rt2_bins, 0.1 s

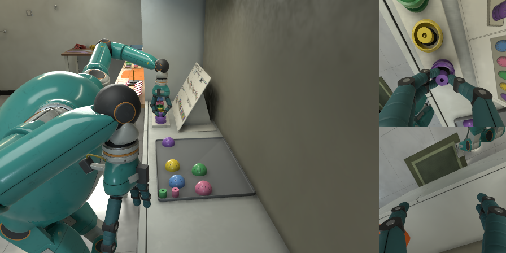R 250 -480 168, 0 0 -100, 36 93 0, 126, tips 0 -75 146, 12 74 147, -12 74 147. L 354 430 64, -3 -2 -100, 92 -39 -2, 14, tips 0 17 145, 12 -13 147, -12 -15 146. Base. Camera 301 -908 543, 14 91 -38, 99 -14 2

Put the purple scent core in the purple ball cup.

0 128 128 128 128 128 128 0 128 128 128 128 128 128 128 128 128 128 128 131 128 128 128 218 128 129 128 128 127 128 128 127 128 128 128 128
